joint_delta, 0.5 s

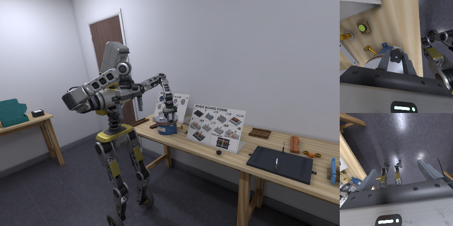R joints 111 32 -80 70 -79 115 -137, 499 -199 437, 0 0 -100, 0 -100 0, 110. L joints 22 101 -45 136 -99 67 -168, 258 358 144, 0 0 -100, -49 -87 0, 33. Torso joints 470. Base. Camera 1178 -689 699, -62 71 -33, 77 64 -9

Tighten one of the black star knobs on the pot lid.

L499500501500500500484520 B500500500
